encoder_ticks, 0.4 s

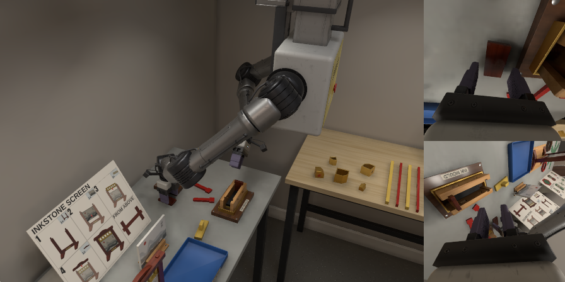R joints 56 27 -118 124 11 -38 -49, 232 38 193, 4 71 -71, 4 71 71, 26. L joints 46 24 -87 69 56 -63 44, 488 155 34, 0 0 -100, -13 -99 0, 58. Torso joints 559. Base. Camera -161 1259 1114, 32 -78 -53, -93 -38 0
2686,2359,709,3463,2171,1614,1486,26,2569,2326,1062,2832,2681,1332,2552,58,559,0,0,2048

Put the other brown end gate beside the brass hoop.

2685,2359,709,3463,2171,1613,1486,26,2558,2313,1061,2802,2672,1353,2544,58,559,0,0,2048
